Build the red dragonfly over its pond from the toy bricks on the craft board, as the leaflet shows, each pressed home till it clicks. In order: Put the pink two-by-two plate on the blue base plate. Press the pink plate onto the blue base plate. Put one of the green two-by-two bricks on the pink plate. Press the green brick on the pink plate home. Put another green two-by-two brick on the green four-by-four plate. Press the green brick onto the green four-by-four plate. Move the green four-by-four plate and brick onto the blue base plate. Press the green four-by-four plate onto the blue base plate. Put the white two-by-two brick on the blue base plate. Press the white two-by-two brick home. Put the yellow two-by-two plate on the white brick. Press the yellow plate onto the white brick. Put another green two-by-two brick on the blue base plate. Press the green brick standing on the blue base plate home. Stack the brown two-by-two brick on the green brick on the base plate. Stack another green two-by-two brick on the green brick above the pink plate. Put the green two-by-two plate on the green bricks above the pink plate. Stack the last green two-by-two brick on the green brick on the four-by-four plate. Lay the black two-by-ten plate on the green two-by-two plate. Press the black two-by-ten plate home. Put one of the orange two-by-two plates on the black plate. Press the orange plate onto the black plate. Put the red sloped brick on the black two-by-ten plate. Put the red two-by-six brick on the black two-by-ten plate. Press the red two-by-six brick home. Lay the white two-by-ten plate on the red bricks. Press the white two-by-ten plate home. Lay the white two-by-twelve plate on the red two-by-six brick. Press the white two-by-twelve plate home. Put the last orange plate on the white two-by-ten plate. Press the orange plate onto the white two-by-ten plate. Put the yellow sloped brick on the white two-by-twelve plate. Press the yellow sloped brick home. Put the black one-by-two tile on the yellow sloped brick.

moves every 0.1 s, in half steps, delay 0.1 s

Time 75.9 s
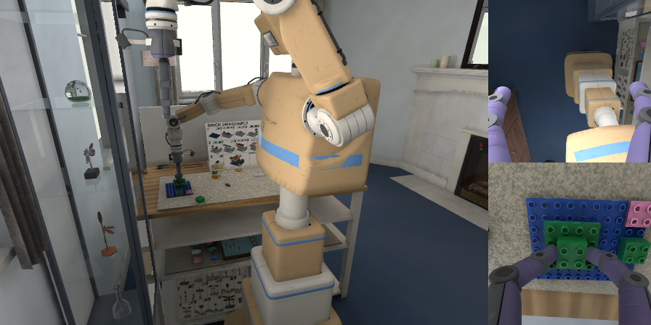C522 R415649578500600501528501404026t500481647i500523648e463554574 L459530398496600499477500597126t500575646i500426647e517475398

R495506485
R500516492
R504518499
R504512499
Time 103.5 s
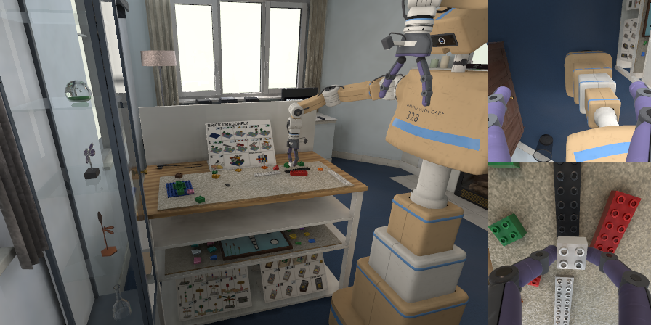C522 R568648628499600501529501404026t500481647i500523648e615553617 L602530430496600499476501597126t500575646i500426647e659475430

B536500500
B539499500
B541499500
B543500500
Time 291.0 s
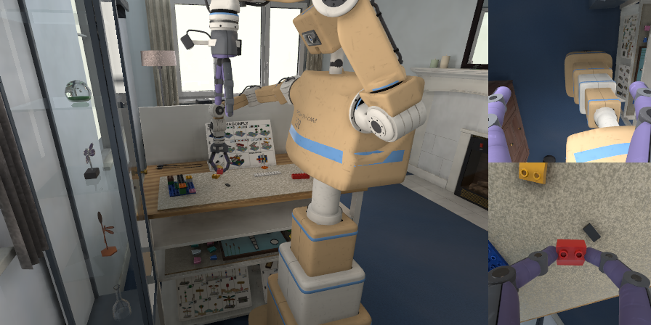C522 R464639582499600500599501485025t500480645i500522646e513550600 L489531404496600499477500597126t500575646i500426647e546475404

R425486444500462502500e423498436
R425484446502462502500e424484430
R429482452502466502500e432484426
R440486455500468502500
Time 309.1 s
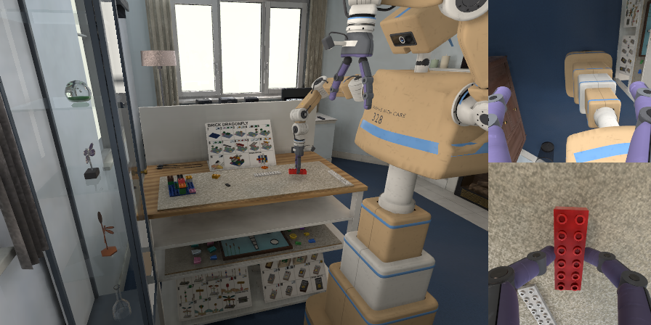C522 R572650605500600501490501400025t500479646i500520646e604543626 L566531422496600499477500597126t500575646i500426647e621475422

R447478493500538500500
R450478494500536500500
R449478492500536500500
R447480493502538500500
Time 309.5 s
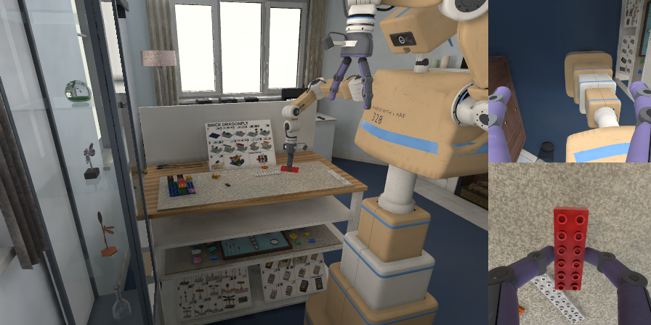C522 R561646604500600501464501407025t500479646i500520646e599545624 L565531422496600499477501597126t500575646i500426647e621475422

R448480495502538500500
R450480494500536500500
R448478495500538500500
R450480494502538502500
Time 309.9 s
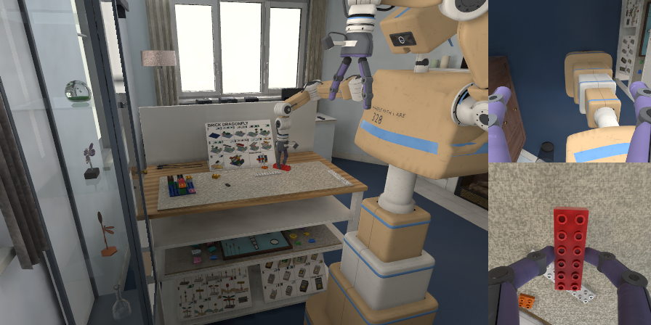C522 R550642602501600500440501420025t500479646i500520646e592547620 L565531422496600499477501597126t500575646i500426647e621475422

R449478492502536502500
R450480494500536500500
R448478495500536500500
R449480492502538502500e458498466
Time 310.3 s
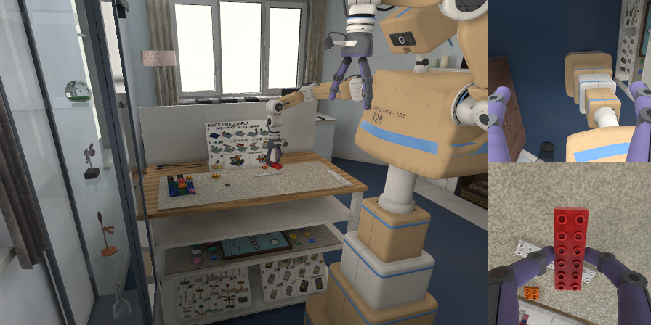C522 R540639601502600500421501439025t500479646i500520646e585548615 L565531422496600499477501597126t500575646i500426647e621475421

R449478492502538502500
R450480494500536502500
R456480493500532500500
R464482493502526500500
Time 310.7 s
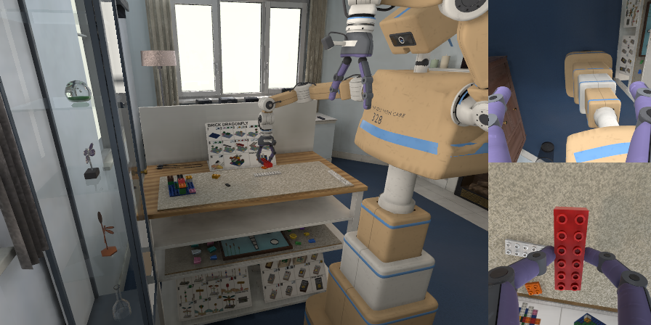C522 R529635600501600500408501462025t500479646i500520646e577548608 L565530422496600499477501597126t500575646i500426647e622475422

R481488496502516502500
R496494499500506502500
hold
hold
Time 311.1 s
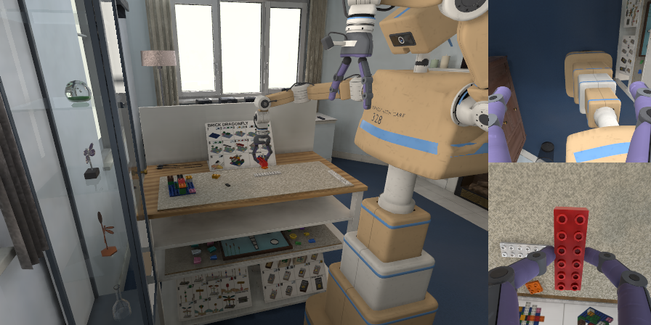C522 R524634599501600500404501471025t500479646i500520646e573548604 L565530422496600499477501597126t500575646i500426647e622475422

R504496497
hold
hold
R506496499
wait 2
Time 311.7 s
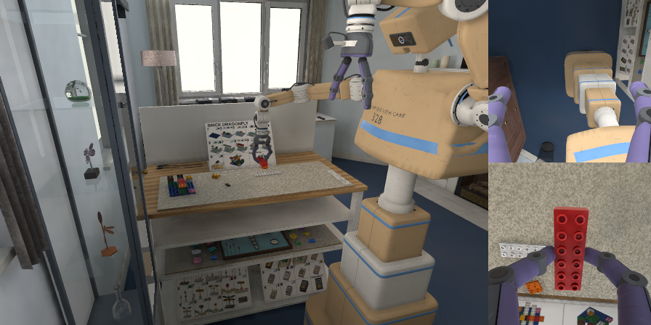C522 R524634599501600500404501471025t500479646i500520646e573548604 L565531422496600499477500597126t500575646i500426647e622475422

R504496497
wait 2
B503500500
B508500500
B513500500
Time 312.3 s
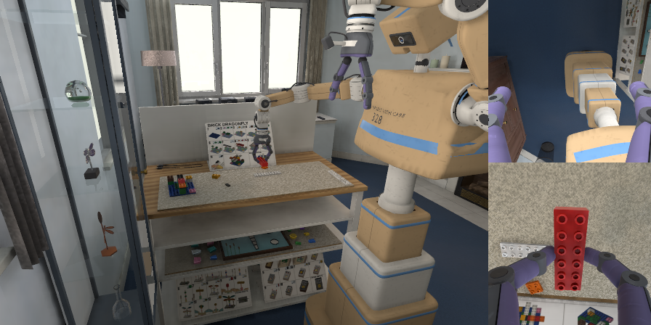C522 R524633599501600500404501471025t500479646i500520646e572548604 L565530422496600498477501597126t500575646i500426647e621475422

B517500500
B520500500
L506498499 B524500500
B529500500
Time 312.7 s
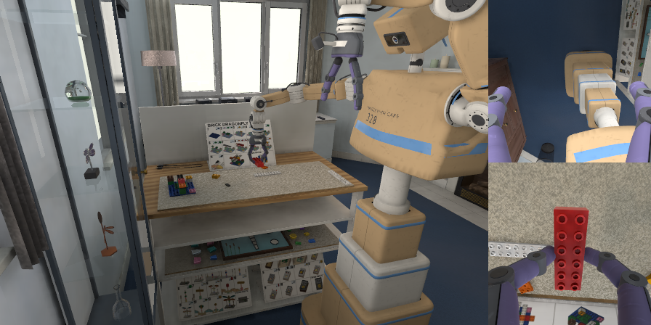C522 R518634597501600500404501471025t500479646i500520646e566548602 L558531420496600499477501597126t500575646i500426647e614476420

B532500500
B535500500
B538500501
B541500501
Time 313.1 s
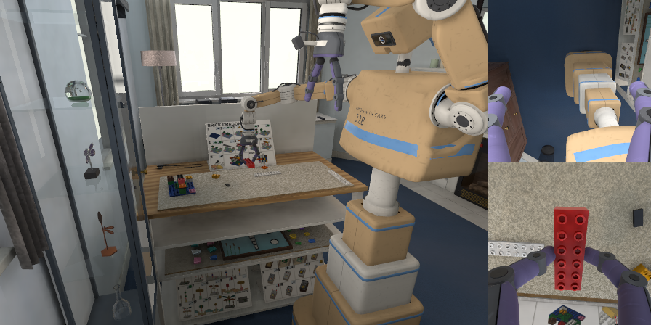C522 R505634595501600500404501471025t500479646i500520646e553548599 L546531417496600499477500597126t500575646i500426647e602476417

B542499500
B544499500
B546500500
B547500500
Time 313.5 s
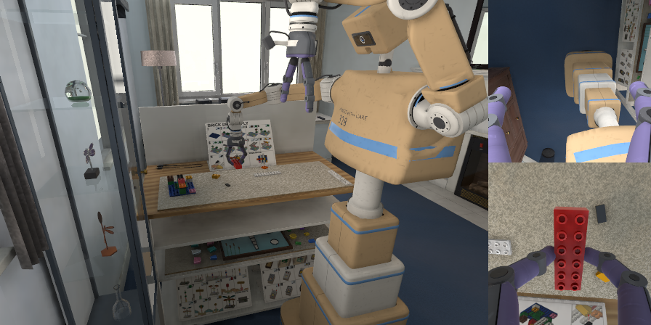C522 R488634591501600500404501471025t500479646i500520646e536548595 L529531413496600499477500597126t500575646i500426647e585475413

B548500500
B549500501
B548500500
B547500500
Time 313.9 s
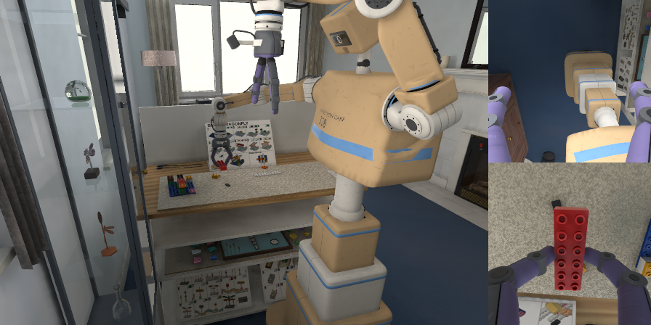C522 R469634586501600500404501471025t500479646i500520646e517548590 L510530408496600499477500597126t500575646i500426647e566475408

B546500500
B544500501
B542500500
B541500500
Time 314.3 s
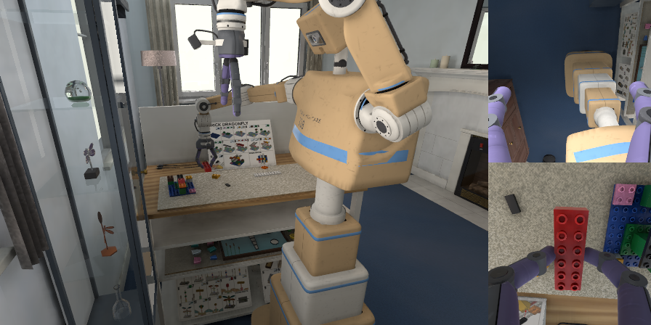C522 R450634581501600500404501471025t500479646i500520646e498548586 L491530404496600499476501597126t500575646i500426647e548475404

B539500500
B535500500
B533499500
B529499501
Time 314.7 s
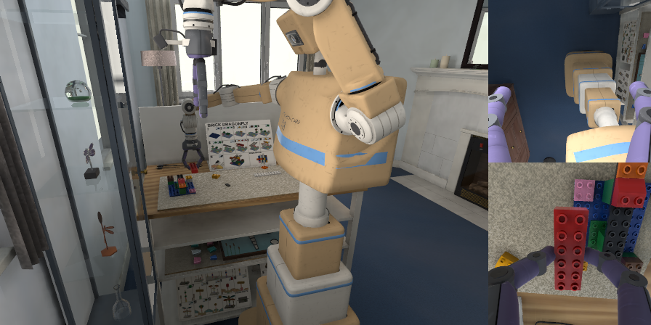C522 R434634577501600500404501471025t500479646i500520646e482548582 L475530400496600499476501597126t500575646i500426647e532475400

B525500501
B522500500
B517500500
B513500500
